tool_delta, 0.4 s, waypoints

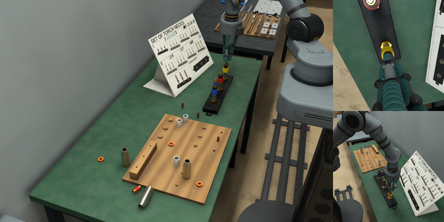R 297 748 1502, 0 100 0, -99 0 -11, 15. Base. Camera 892, 0 58 82, 100 0 0

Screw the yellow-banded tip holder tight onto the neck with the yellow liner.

R500500503500500500485
